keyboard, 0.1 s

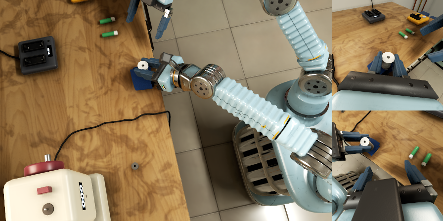R -70 853 501, -36 75 -56, -84 0 54, 94. L -75 875 376, -80 47 38, 48 13 87, 31. Camera 920, -1 96 27, 100 1 0

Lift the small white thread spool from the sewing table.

L> s1 i2 l1 x3
